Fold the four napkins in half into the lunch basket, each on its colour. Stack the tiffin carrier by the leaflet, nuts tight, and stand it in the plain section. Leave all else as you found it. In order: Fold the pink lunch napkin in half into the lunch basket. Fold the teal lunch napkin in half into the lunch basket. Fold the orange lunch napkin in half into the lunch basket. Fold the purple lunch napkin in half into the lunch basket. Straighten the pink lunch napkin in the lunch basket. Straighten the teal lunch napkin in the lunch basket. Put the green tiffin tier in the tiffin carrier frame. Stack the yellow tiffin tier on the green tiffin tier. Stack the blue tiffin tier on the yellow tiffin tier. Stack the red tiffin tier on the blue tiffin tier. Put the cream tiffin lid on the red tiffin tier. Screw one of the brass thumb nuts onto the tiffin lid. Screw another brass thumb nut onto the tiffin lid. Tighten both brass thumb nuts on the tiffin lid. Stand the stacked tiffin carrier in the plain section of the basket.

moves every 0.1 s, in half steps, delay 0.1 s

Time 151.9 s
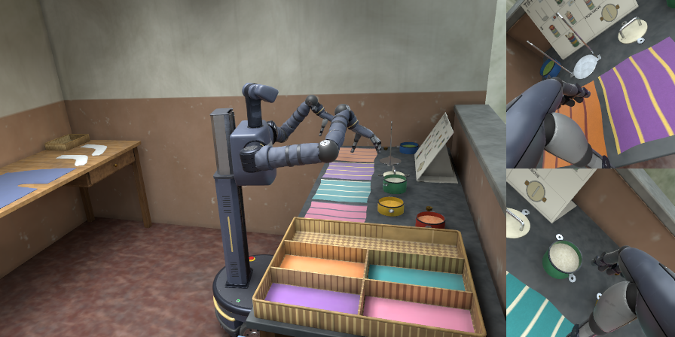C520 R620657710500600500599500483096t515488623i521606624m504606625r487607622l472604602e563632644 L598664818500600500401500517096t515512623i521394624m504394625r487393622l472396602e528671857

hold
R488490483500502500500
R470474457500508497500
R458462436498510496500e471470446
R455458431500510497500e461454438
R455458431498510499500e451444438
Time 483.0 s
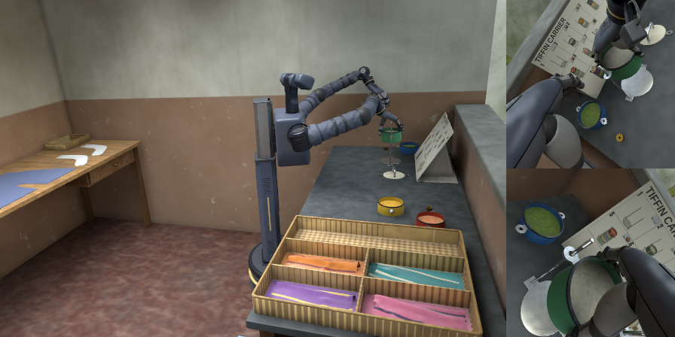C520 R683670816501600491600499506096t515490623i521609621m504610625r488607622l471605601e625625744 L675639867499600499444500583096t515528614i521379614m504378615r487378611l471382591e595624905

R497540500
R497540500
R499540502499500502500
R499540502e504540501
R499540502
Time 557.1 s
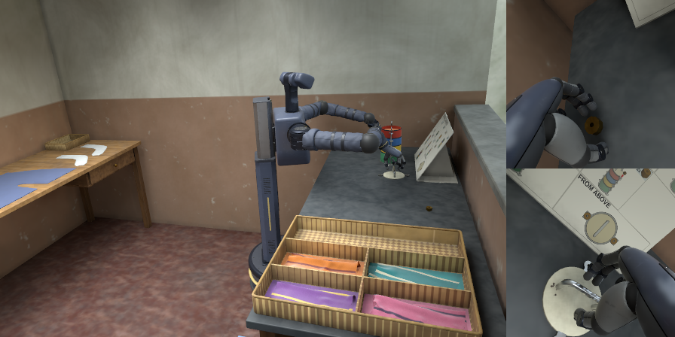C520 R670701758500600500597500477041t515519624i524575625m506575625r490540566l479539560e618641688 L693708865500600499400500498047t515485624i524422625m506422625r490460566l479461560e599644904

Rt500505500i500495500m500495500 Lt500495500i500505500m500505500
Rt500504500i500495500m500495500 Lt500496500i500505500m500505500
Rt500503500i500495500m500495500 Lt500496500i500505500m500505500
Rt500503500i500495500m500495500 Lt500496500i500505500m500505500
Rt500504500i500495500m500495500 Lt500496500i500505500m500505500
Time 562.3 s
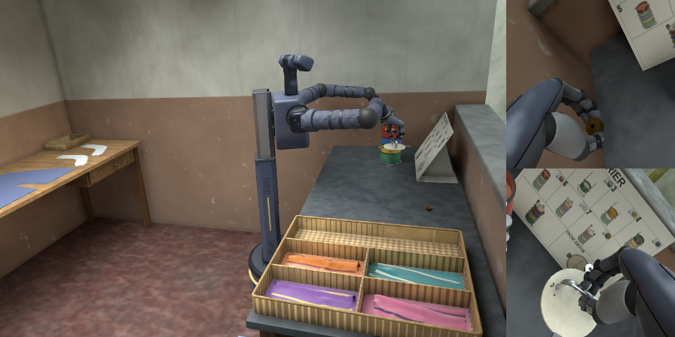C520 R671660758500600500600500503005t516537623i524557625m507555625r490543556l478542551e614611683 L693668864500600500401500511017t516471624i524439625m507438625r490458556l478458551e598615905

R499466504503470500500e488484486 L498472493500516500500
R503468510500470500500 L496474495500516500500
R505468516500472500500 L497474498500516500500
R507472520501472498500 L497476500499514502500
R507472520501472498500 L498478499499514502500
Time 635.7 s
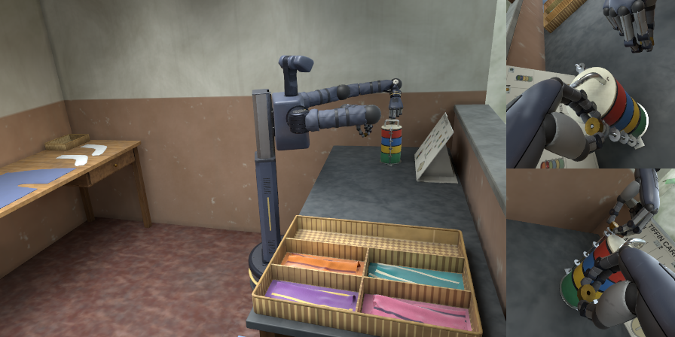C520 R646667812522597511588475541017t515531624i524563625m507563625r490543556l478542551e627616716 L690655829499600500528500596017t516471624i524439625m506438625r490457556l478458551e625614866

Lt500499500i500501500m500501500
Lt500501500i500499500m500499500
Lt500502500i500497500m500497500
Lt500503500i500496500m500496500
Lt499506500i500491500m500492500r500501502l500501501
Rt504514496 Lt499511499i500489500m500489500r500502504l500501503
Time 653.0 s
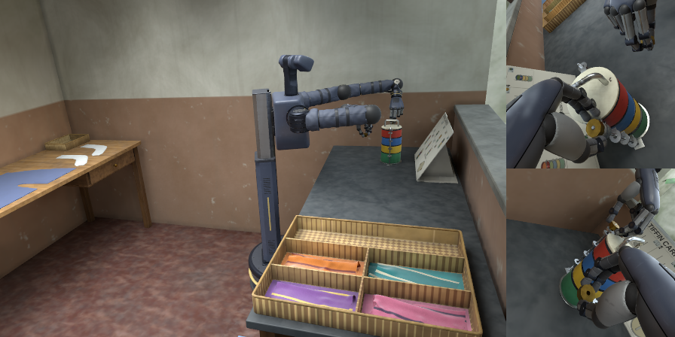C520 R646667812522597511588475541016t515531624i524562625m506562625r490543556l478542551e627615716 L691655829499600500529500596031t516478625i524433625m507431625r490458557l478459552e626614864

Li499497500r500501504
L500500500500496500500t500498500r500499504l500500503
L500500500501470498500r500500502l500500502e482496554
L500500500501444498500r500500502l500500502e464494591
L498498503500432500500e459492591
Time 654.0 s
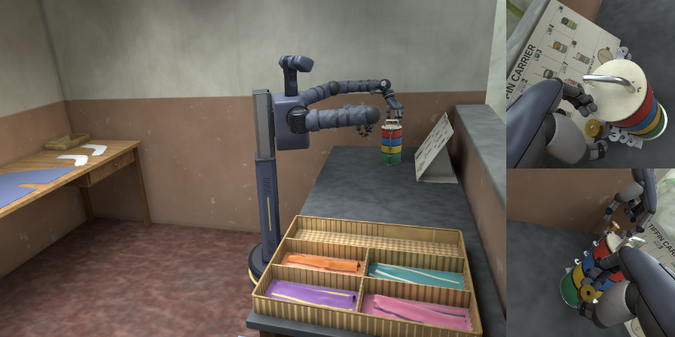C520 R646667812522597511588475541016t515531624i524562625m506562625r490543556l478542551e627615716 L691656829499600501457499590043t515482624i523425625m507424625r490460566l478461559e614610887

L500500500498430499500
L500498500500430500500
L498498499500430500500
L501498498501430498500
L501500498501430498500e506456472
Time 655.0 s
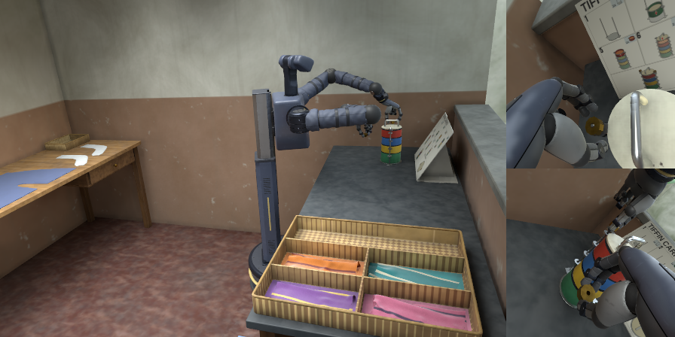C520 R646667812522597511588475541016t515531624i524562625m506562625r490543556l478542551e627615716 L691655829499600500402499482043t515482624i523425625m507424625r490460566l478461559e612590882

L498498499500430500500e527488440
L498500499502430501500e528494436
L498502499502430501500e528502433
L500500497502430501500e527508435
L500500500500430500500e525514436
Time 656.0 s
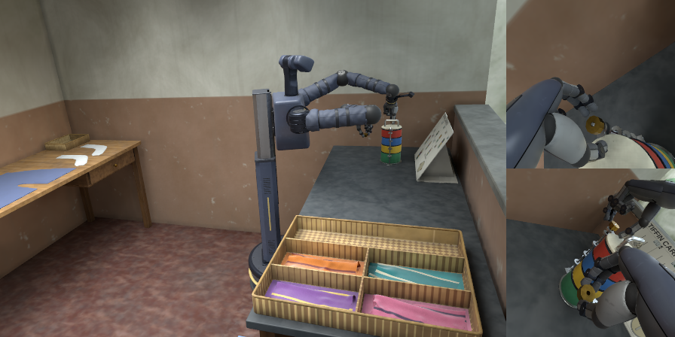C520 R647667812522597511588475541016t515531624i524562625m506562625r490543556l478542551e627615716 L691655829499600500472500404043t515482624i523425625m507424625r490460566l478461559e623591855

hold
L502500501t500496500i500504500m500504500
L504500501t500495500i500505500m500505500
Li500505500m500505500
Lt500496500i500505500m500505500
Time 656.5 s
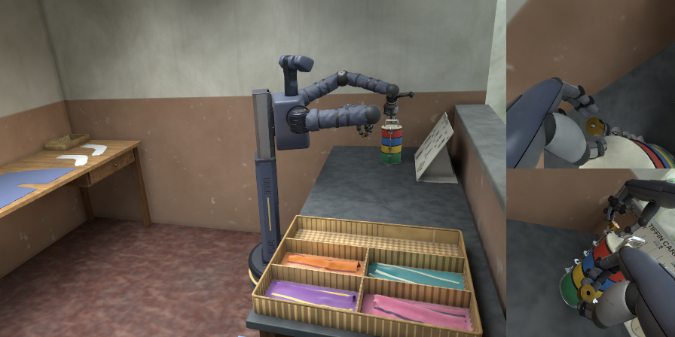C520 R646667812522597511588475541016t515531624i524562625m506562625r490543556l478542551e627615716 L692655829499600500472500404035t515479624i523429625m507428625r490460566l478461559e623591855

Lt500496500i500505500m500505500
Li500505500m500505500
Lt500496500i500505500m500505500
Lt500496500i500505500m500505500
Lt500496500i500505500m500505500
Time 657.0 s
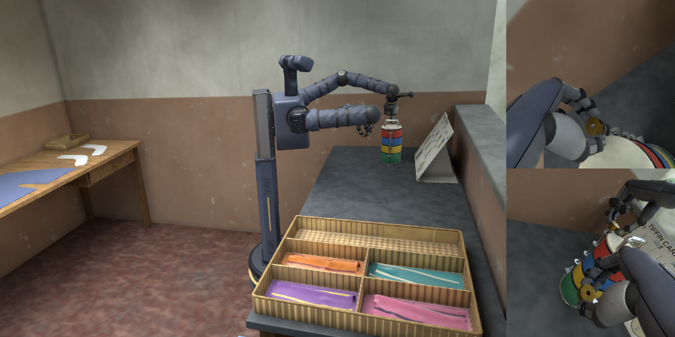C520 R646667812522597511588475541016t515531624i524562625m506562625r490543556l478542551e627615716 L692655829499600500472500404023t515474624i523436625m507436625r490460566l478461559e623591855

L500500500500514500500t500496500i500505500m499500500
L498500499500538500500t500497499i500502499m500502499
L498500499498554499500t500491498i499504499m500504498r500500498l501500499
L500500500498558499500t500488496i499506497m500507497r500500497l501500497e479484552
L500498500500560500500t500490497i499505498m500506498
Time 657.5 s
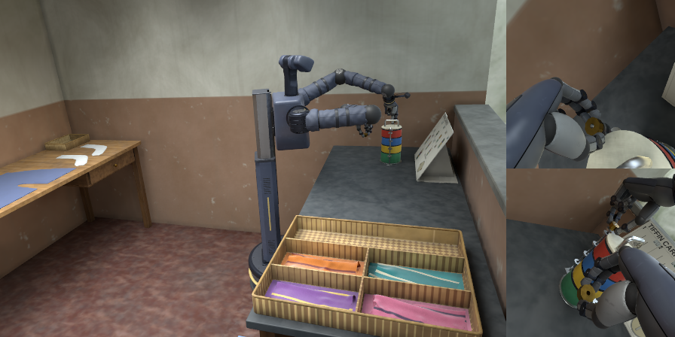C520 R646667812522597511588475541016t515531624i524562625m506562625r490543556l478542551e627615716 L692656829499600500445500416019t516471624i524438626m507437625r490460565l479461559e621590861

L500498500500560500500m500505498r500500497
Rt501518494 L500498500498560499500t500490497r500500497l500500498
L500498500497560500500t500489497i499505499l500500498e477502553
L500498500499560502500r500500497l500499498e478504549
L500500500500560500500t500488497m499506498r500499497l501499498e478510549
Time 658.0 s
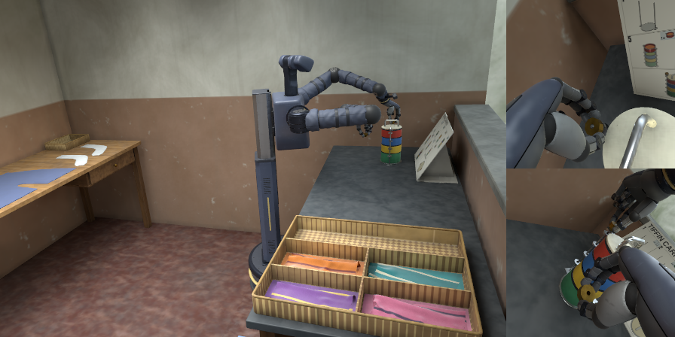C520 R646667812522597511588475541016t515531624i524562625m506562625r490543556l478542551e627615716 L692656829499600500409499459018t516471624i523439625m507437625r490460560l479460555e615589875

L500500500498560499500t500487497i499506498l500499498e478516546
L500500500498558499500r500499498l500499498
L500500500498558499500r500499498l500499498
L500500500499560502500t500486496
L500500500499560502500
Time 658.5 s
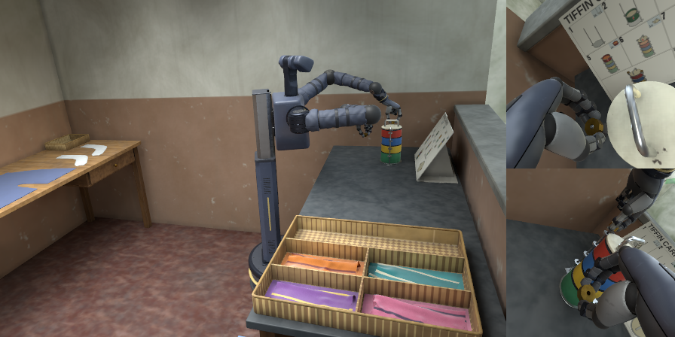C520 R646667812522597511588475541016t515531624i524562625m506562625r490543556l478542551e627616716 L692656829499600500401499513018t516471624i523439625m506438625r490459557l478458552e610593886

L500500500500560500500r500499499
L502500501498560499500
L503500500497560500500e505532506
L503500500499560502500
L503500500500562500500
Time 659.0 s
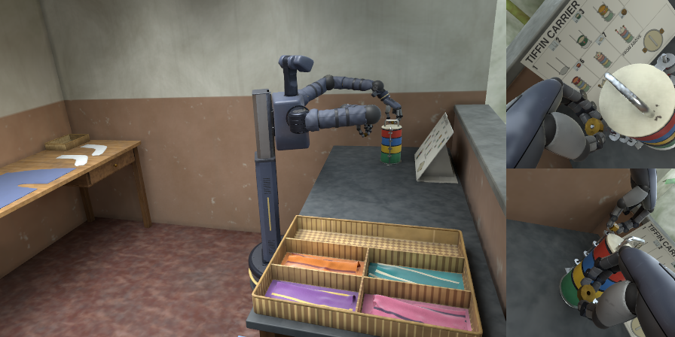C520 R646667812522597511588475541016t515531624i524562625m506562625r490543556l478542551e627615716 L691656829499600500423499563018t516471624i523439625m506438625r490458556l479458551e609602891

L501500498500562500500
L501500498499560502500
L501500498499560502500
L501500498499560502500t498486496r499499500
L500500497499562502500e534510445
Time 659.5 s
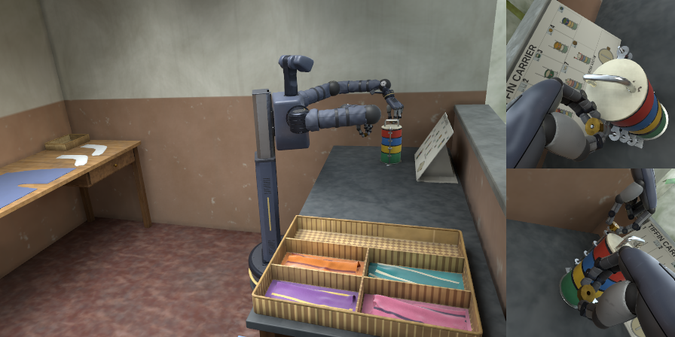C520 R646667812522597511588475541016t515531624i524562625m506562625r490543556l478542551e627615716 L692656829500600500468500595017t517471624i523439625m506438625r490458556l479458551e615611886

Rt503518494m500492496 L500500497499562502500
L500502497502562501500
L500502497502560501500
L498500496500548503500
L498502496500524503500
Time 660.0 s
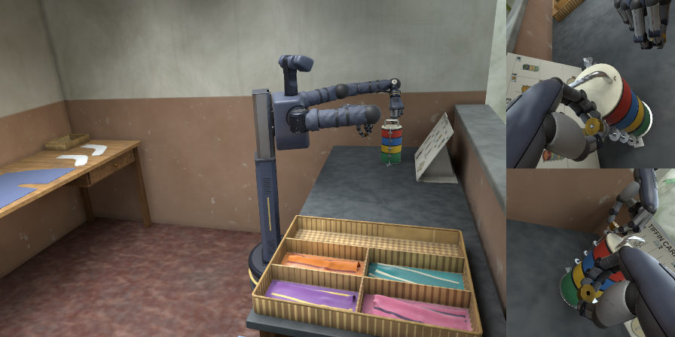C520 R646667812522597511588475541016t515531624i524562625m506562625r490543556l478542551e627615716 L691656830500600500522500597017t516471624i523439625m506438625r490457556l478458551e624613869

hold
L498500496t497487496
hold
Lt499493498i500503499m500503499
Lt501500500i500499500m500501500
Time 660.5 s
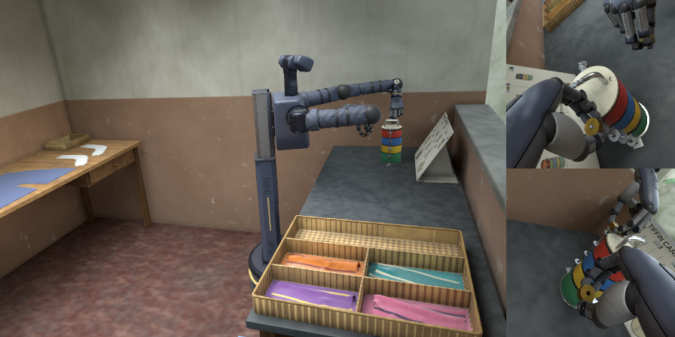C520 R646667812522597511588475541016t515531624i524562625m506562625r490543556l478542551e627615716 L691656830499600500528500596017t515471624i523440625m506438625r490457556l478458551e626613863

Lt501501500i500498500m500498500
Lt501502500i500497500m500497500
Lt500503500i500496500m500495500
Lt500507500i500490500m500491500r500501502l500501501
Lt499510499i500489500m500490500r500501504l500502504
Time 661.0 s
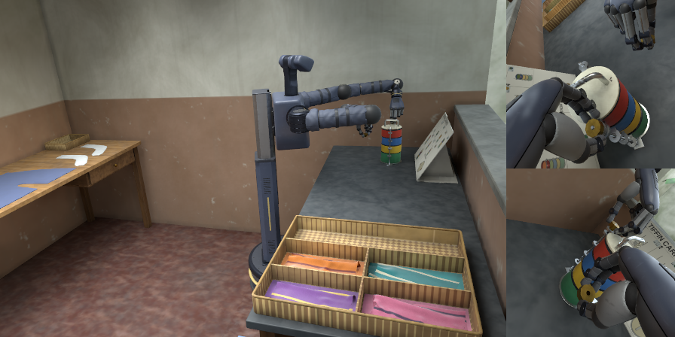C520 R646667812522597511588475541016t515531624i524562625m506562625r490543556l478542551e627615716 L691656829499600500528500596026t516476624i523436625m506434625r490457556l478458551e626613863

Lt499507500i500491500l500501503
Lt499502500r500501506l501501505
Ll501501504
L500500500500484500500r500501505l501501504
L501500498500458500500r500500502l500500502
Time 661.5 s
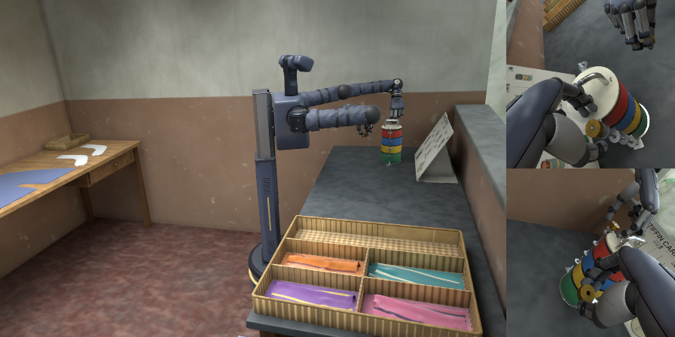C520 R646667812522597511588475541016t515531624i524562625m506562625r490543556l478542551e627615716 L691656829499600500527500596042t515482624i523425625m506425625r490459564l479461558e626613863

L499500502500438500500r500500502l500500502e463492592
L499500502500430500500l500500501e455486589
L499498502500428497500e457484577
L500498497500428497500e460480563
L500498500500430500500e464474548
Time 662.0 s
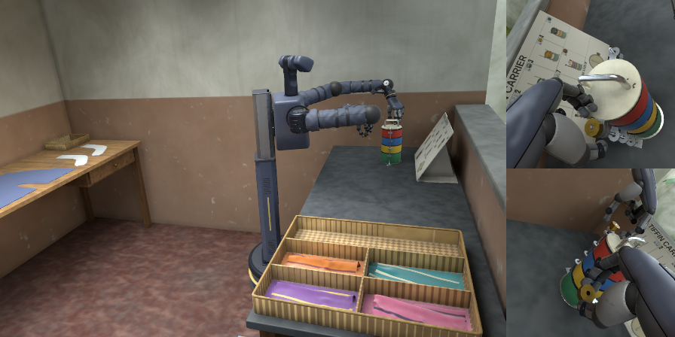C520 R646667812522597511588475541016t515531624i524562625m506562624r490543556l478542551e627616716 L692656829499600501469499595042t515482624i523425625m506425625r490459566l479461560e617611883

Rm500493498 L500498500500430500500e469466534
L500500500500430500500e475462524
L500498500498430499500e480456513
L500498500498430499500
L498500499500430500500
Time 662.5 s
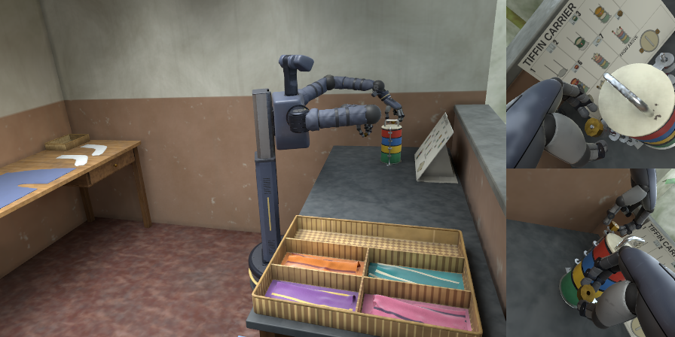C520 R646667812522597511588475541016t515531624i524562625m506562625r490543556l478542551e627615716 L692656829499600500418499557042t515482624i523425625m506425625r490459566l479461560e610602891

L500498497502428501500
L500500500502428501500
L500500500501428498500e512464461
L500500500501430498500e516466452
L501498498500430500500e520474447
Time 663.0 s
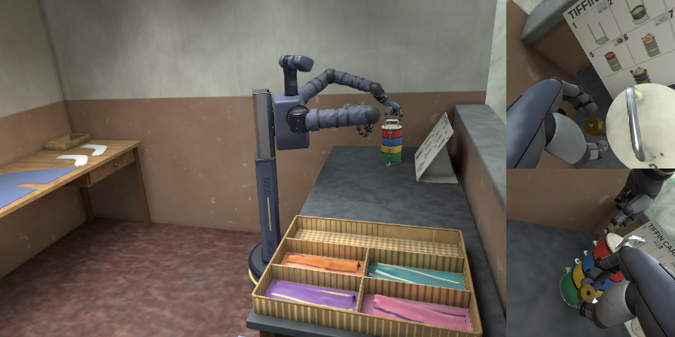C520 R646667812522597511588475541016t515531624i524562625m506562625r490543556l478542551e627615716 L692656829499600500400499495042t515482624i523425625m506425625r490459566l479461560e610591885

L501498498500428500500e525482444
L500500500502428501500e526486439
L499500502502430501500e527492438
L500500500502430501500e525500436
L498500499500430500500e527506435
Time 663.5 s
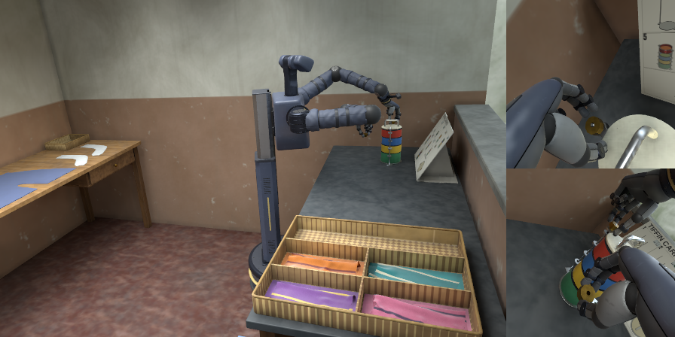C520 R646667812522597511588475541016t515531624i524562625m506562625r490543556l478542551e627615716 L692656829499600500424499435042t515482624i523425625m506425625r490459566l479461560e616587870

L498502499500430500500e525512436
L498500499502430501500e524516438
L498500499502446501500e517516450
L498500499502474501500
hold
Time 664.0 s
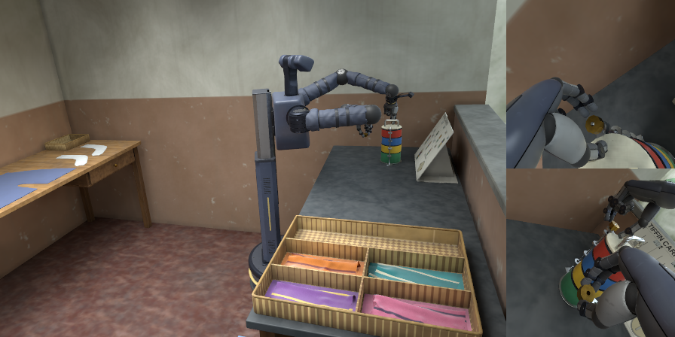C520 R646667812522597511588475541016t515531624i524562625m506562625r490543556l478542551e627615716 L692656829499600500471500404042t515482624i523425625m506425625r490459566l479461560e622589855

hold
hold
hold
L502500501t500496500i500503500m501504500
L503500502t500495500i500504500m501505500
Lt500495500m500505500
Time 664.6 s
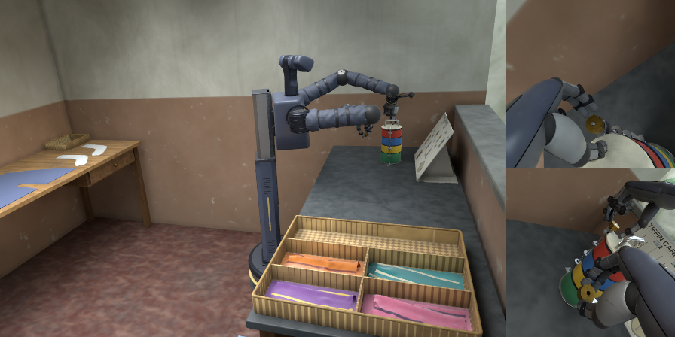C520 R646667812522597511588475541016t515531624i524562625m506562625r490543556l478542551e627615716 L692656829499600500472500404041t515481624i523426625m506426625r490459566l479461560e623590854

Lt500496500i500504500m500505500
L500498500t500496500i500504500m500505500
Lt500496500m500505500
Lt500496500i500504500m500505500
L500500500t500496500i500504500m500505500
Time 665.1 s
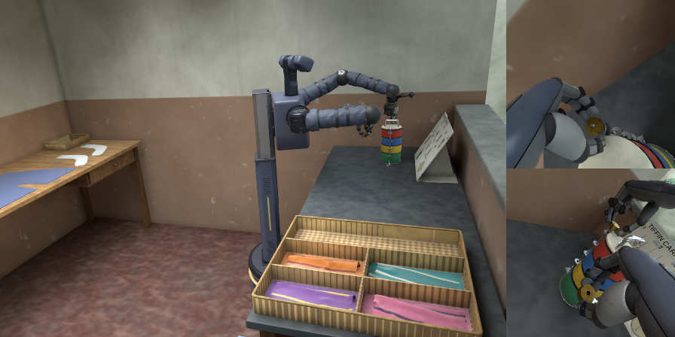C520 R646667812522597511588475541016t515531624i524562625m506562625r490543556l478542551e627615716 L692656830499600500471500404026t515475624i523432625m506434625r490459566l479461560e623590854

Lt500496500i500504500m500505500
Lt500501500i500504500m500500499
L500500500500504500500t500501500i500504501
L500500500498524499500i500504500m500500499
L500500500498548499500t500495499i500500499m500503500
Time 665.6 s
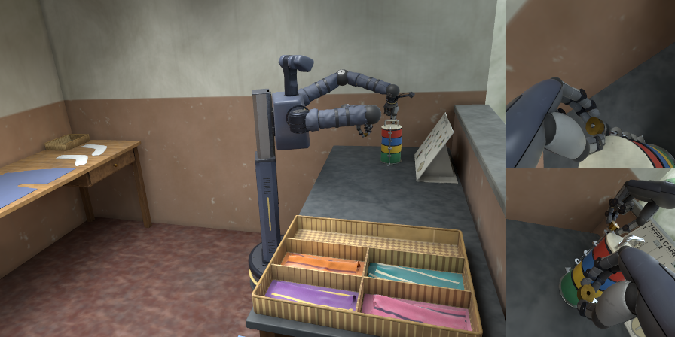C520 R646667812522597511588475541016t515531624i524562625m506562625r490543556l478542551e627615716 L692656830499600500470500404022t515474625i524437626m507437625r490459566l479461560e623590854

L498500499500558500500t501489497i499502498m500505499r500500498l500500498
L498498499500560500500t501485496i499504498m499506498r500500497l501500497e480486550
Rt503518494m499492496 L501498498498560499500t500490498e479488552
L501500498498560499500r500500497l501499497e477496553
L501498498500560500500r500500497e477502553
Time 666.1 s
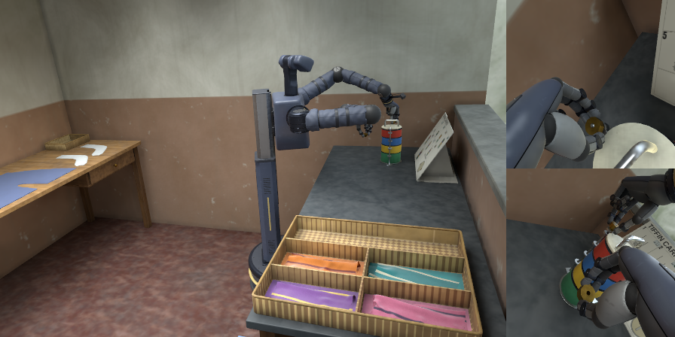C520 R646667812522597511588475541016t515531624i524562625m506562625r490543556l478542551e627615716 L692656830499600501428500431018t516471624i523437625m506438625r490459563l479461557e618587867

L501500498499560502500l500500498e479506552
L501500498497560500500r500500497l500500498
Rt502519494 L498500499498560499500
L500500500498560499500r500499497l500499498
Rt502520493 L501500498500560500500
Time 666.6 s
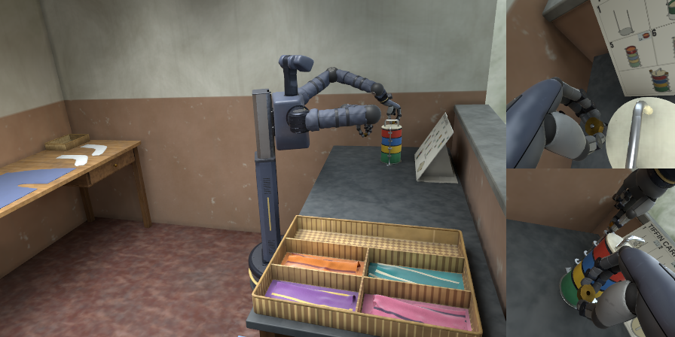C520 R646667812522597511588475541016t516531624i524562625m505561624r490543556l478542551e627615716 L692656829499600500402499480018t515471624i523438625m505439625r490459559l479460554e612589881

L500500500500560500500e486520532
L500500500499560502500t499490497r500499498l500499498
L501500498499560502500
L501500498498560499500
L500500500498560499500
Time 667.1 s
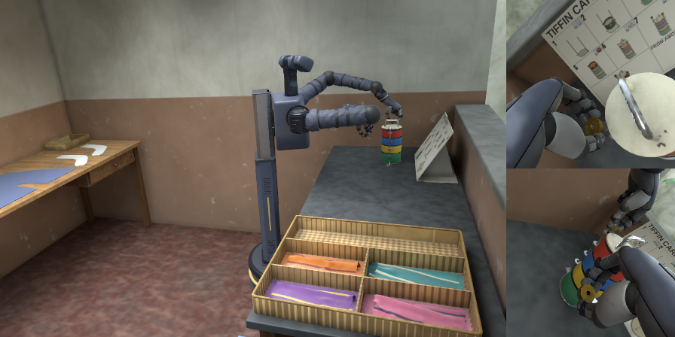C520 R646667812522597511588475541016t516531624i524562625m505561624r490543556l478542551e627615716 L692656829498600500406498535018t515472624i523438625m505439625r490458557l478459551e609596889

L498500499500560500500t500487496r500499499
L501500498500560500500t500486496i499505499m501505498
L501500498500562500500e518532486
L500500500500562500500t499486496e522526477
Rt501520493 L501500498500560500500e526526469
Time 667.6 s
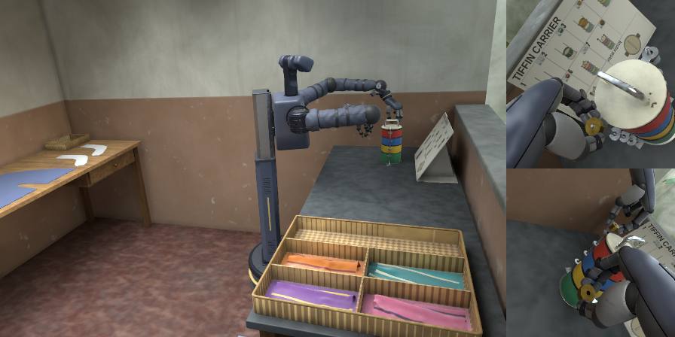C520 R646667812522597511588475541016t516531624i524562625m505561624r490543556l478542551e627615716 L692656829499600500439499579018t515471624i523438625m506439625r490457556l478458551e612606890

L500500497500560500500e529524462
L498500499499562502500e533518450
L498500499500562503500
L500502497502562501500
L500502497502560501500
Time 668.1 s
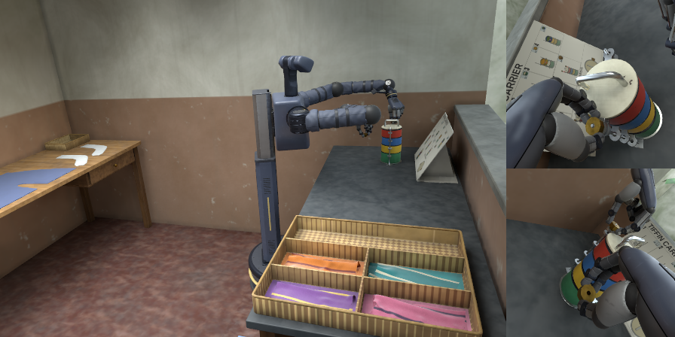C520 R646667812522597511588475541016t515531624i524562625m505562625r490543556l478542551e627616716 L692656829499600500490500600018t515471624i523438625m507439625r490457556l478458551e620612879

L498500499502556501500
L498500499502536501500
L497500498502514501500
hold
hold
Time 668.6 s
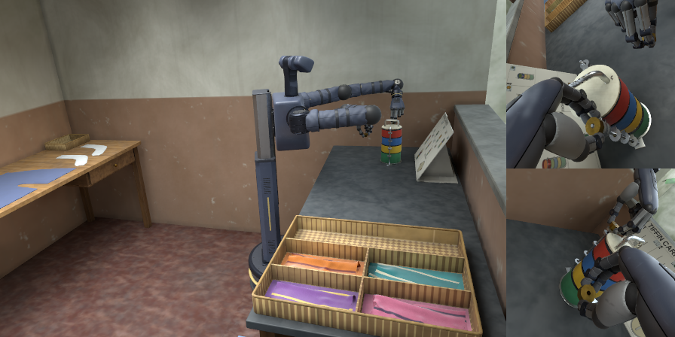C520 R647667812522597511588475541016t515531624i524562625m505562625r490543556l478542551e627616716 L692656829499600499528501596018t515471624i523438625m507439625r490457556l478458551e626614862

L498500499t500490498i500504499m500505498
Lt500497499i500501499m500502499
Lt500501500i500499500m500499500
Lt500502500i500497500m500498500
Lt500503500i500496500m500496500
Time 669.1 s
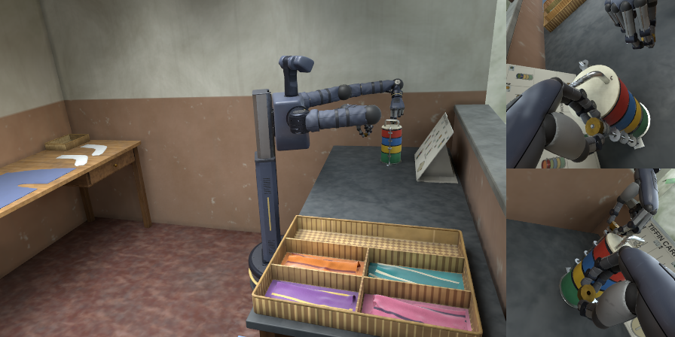C520 R646667812522597511588475541016t515531624i524562625m505562625r490543556l478542551e627616716 L692656829499600500528500596020t515473624i524438625m507439625r490457556l478458551e626614862

Lt500504500i500495500m500495500
Lt501509500i500490500m500488500r500502504l500501503
Lt501506500i500491500r500501503
Ri497487495m501493497 Lr500502507l500502506
Lt500501500r500501504l500501503
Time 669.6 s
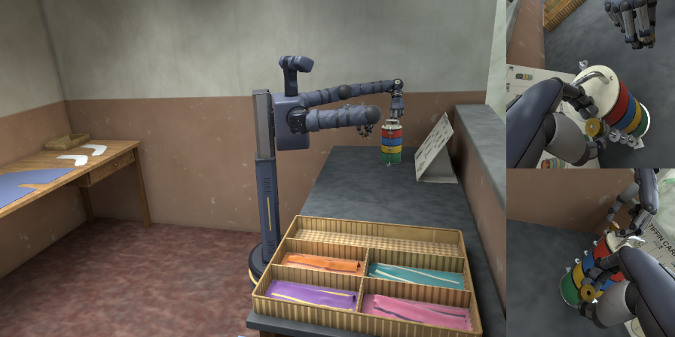C520 R646667812522597511588475541016t515531624i524562625m505562625r490543556l478542551e627616716 L692656829499600500528500596038t515481624i524427625m507427625r490459558l478459553e626614862

L500500500500496500500
L500500500501474498500r500500502l501500502
L500500500501448498500r500500502e469492592
L499498502500434500500r500500502e458486596
L499500502498430499500r500500502l500500502e459486584
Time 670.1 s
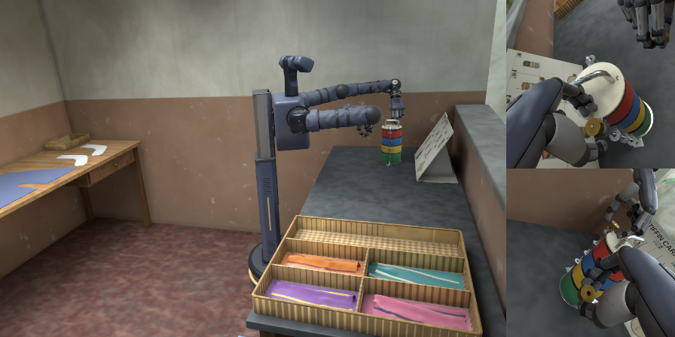C520 R647667811522597511588475541016t515531624i523562625m506562625r490543556l478542551e627616716 L692656829499600501510499600042t515482624i524425625m507425625r490460564l479461557e623613871

L500500497498428499500r500500502e459484571
L500498497500428500500
L500498500500430500500
L500498500498430499500
L500500500498430499500e476456519
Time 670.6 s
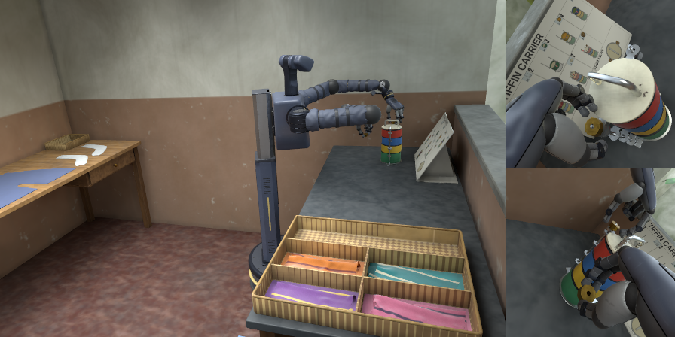C520 R646667812522597511588475541016t515531624i523562625m506562625r490543556l478542551e627615716 L692656829499600501447499585042t515482624i524425625m507425625r490460566l479461559e613608888

L500500500500430500500
L500498500500430500500
L500498497500430500500
L500500500501428498500e503450470
L500500500503428500500
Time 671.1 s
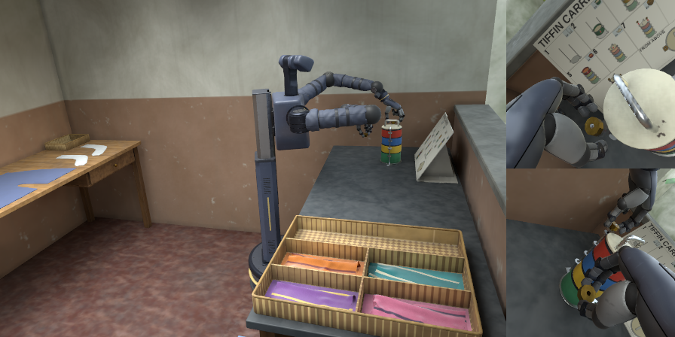C520 R646667812522597511588475541016t515531624i523562625m506562625r490543556l478542551e627615716 L692656829499600500407499535042t515482624i524425625m507425625r490460566l479461559e609596889

L500498500502428501500
L500498500500430500500
L500500500500430500500e520476447
L500500500500428500500e523478440
L500500500502428501500e525488436
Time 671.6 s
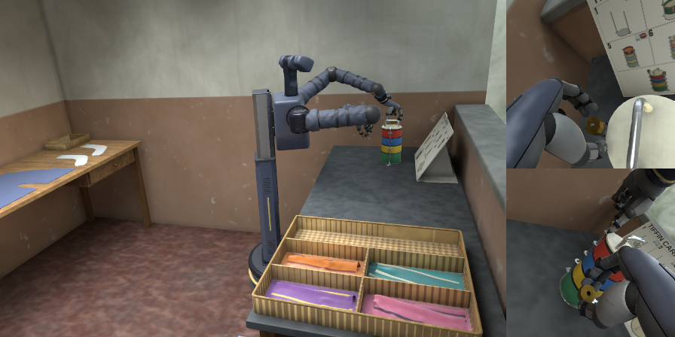C520 R646667812522597511588475541016t515531624i523562625m506562625r490543556l478542551e627615716 L692656830499600500404499471042t515482624i524425625m507425625r490460566l479461559e613587878

L498500499502430501500e527496438
L498500499502430501500
L500500500501430498500e529524444
L500502500500430500500e528534446
L500500500502434501500
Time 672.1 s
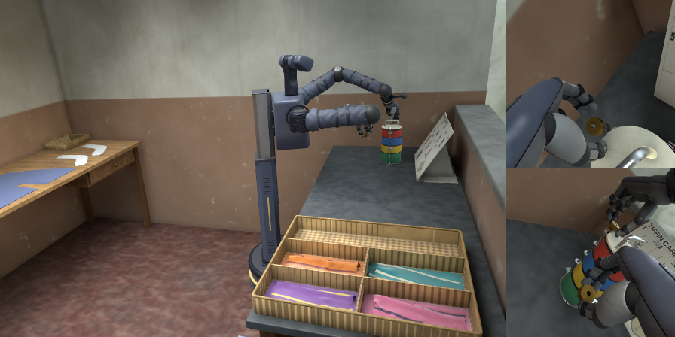C520 R646667812522597511588475541016t515531624i523562625m506562625r490543556l478542551e627615716 L692656830500600500442500418042t515482624i524425625m507425625r490460566l479461559e620587862

L498498499502458501500
L497500498500484500500
hold
hold
hold
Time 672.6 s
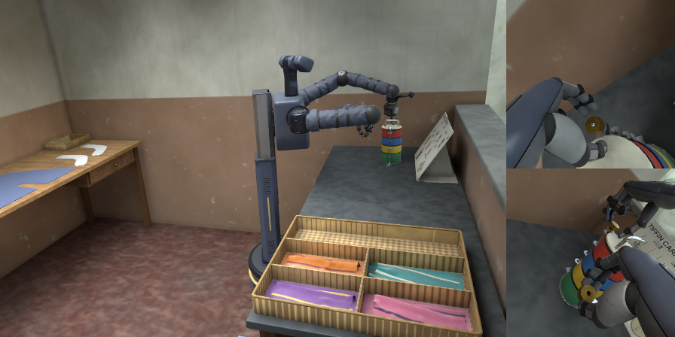C520 R646667812522597511588475541016t515531624i523562625m506562625r490543556l478542551e627616716 L692656830499600500472500404042t515482624i524425625m507425625r490460566l479461559e623591855

hold
R502488484498494503500 L500486500
R506476469494486508500e491472456 L500472500e498482499
R506470462494484511500e488466446 L500464500e498478496
R506470462496484509500 L498468499500502500500
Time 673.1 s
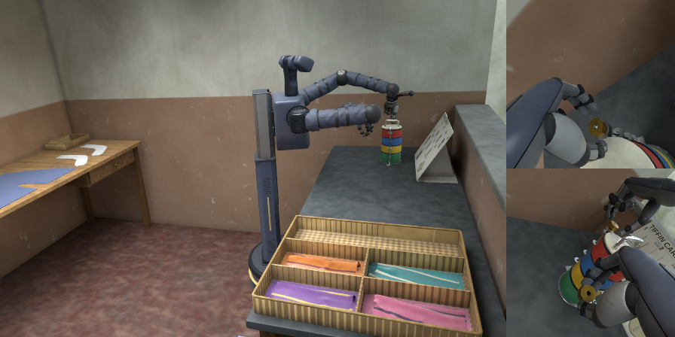C520 R647665809519598510586479546016t515531624i523562625m506562625r490543556l478542551e626613712 L692653830499600500471500404042t515482624i524425625m507425625r490460566l479461559e623590855

R507474470497482508500 L494480505500512500500
R511474478496482505500 L489488514500526500500
R513476482496484505500 L487492520500532500500
R512478484496484505500 L484494521500532500500
R510478483496484505500 L486492519500532500500
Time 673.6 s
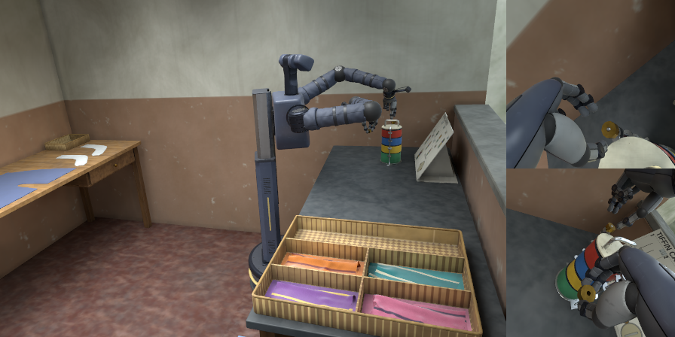C520 R649658801511599509579486560016t515531624i523562625m506562625r490543556l478542551e623607701 L690648832499600500457500410042t515482624i524425625m507425625r490460566l479461559e619585861

R512480481496484505500 L487492518500532500500
R512480481496484505500 L487492520498530499500e474488548
R512478481496484505500 L486492522497530500500e471490548
R509476482498482503500 L486492522499532502500e471494548
R510478483498482503500 L486494519500532500500
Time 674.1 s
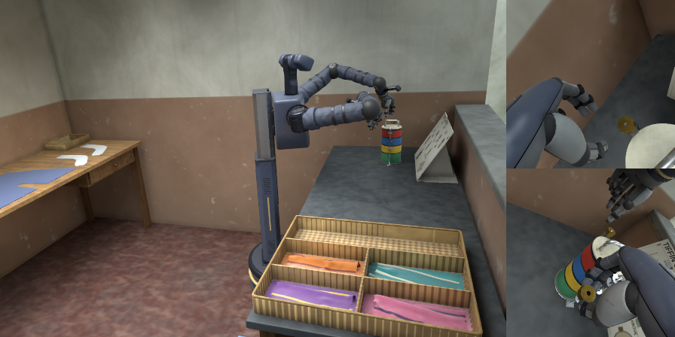C520 R652652796506600506569492572016t515531624i523562625m506562625r490543556l478542551e620604695 L687646837500600500432500426042t515482624i524425625m507425625r490460566l479461559e613582875

R514482488496484505500 L479500514500534497500
R519488494495484504500 L472506511501536496500
R521490498496484502500e502496507 L467510510501536496500
R521490498497484500500e502498507 L467512510501536496500
R522490497499484502500e504502508 L467512510501538496500
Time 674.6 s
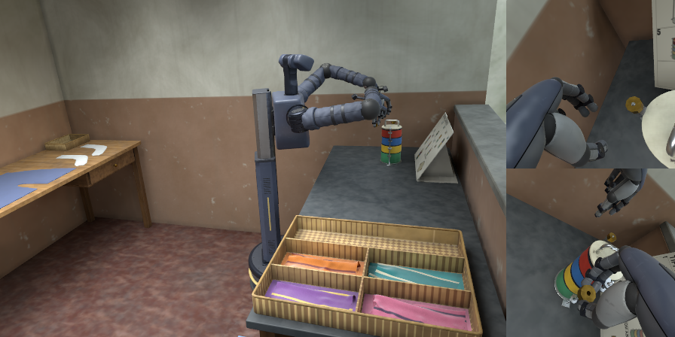C520 R656648793502600504557496582016t515531624i523562625m506562625r490543556l478542551e620603694 L681647841502600500412502452042t515482624i524425625m507425625r490460566l479461559e604583889

R522490497498484503500 L468512509501538496500
R522490497496484502500 L468512509501536496500
R521490498497482500500 L467512510501536496500
R522488497497482500500 L467512510501536496500e457520543
R522490497499484502500 L467512508501536496500e459530541
